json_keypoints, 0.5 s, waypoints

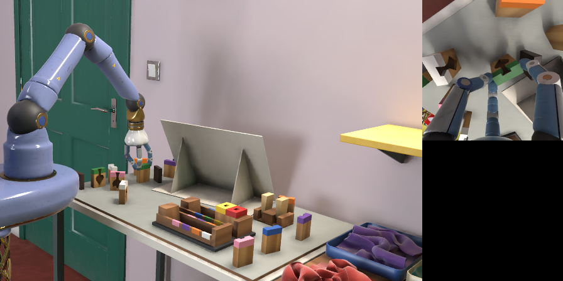R 542 76 81, 8 1 -100, 54 -84 4, 35, tips 0 -7 147, 52 30 149, -7 4 146. Base. Camera -631 -1349 574, 73 65 -20, 68 -74 6
{"arm": {"points": [532.0, 75.5, 200.2, 527.4, 99.4, 79.6, 556.7, 53.4, 81.7], "thumb": [0.0, -7.3, 146.8], "index": [52.4, 29.9, 148.9], "middle": [-6.9, 4.4, 146.4]}, "base": [0.0, 0.0, 0.000]}

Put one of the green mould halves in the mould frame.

{"arm": {"points": [528.6, 73.7, 268.3, 528.0, 91.2, 147.9, 549.3, 57.9, 149.5], "thumb": [0.0, -3.6, 144.9], "index": [43.2, 24.4, 149.6], "middle": [-2.0, 3.6, 144.0]}}
